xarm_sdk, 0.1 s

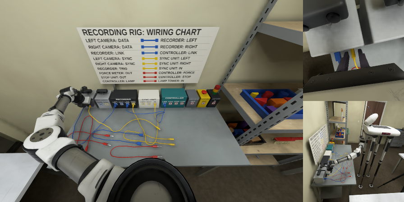R 790 490 67, 40 0 -92, 0 -100 0, 28. Base. Head 0 46. Camera 251 0 667, 70 0 -72, 0 -100 0
arm.set_servo_cartesian([790.0, 489.6, 66.8, 179.9, -23.3, 0.3])
arm.set_gripper_position(217)
base.move(0.0, 0.0, 0.0)
head.move(0.0, 45.7)

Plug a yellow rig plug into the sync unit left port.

arm.set_servo_cartesian([780.1, 480.1, 88.1, 179.9, -23.3, -1.5])
base.move(0.2, 0.1, 0.0)
head.move(0.1, 45.7)
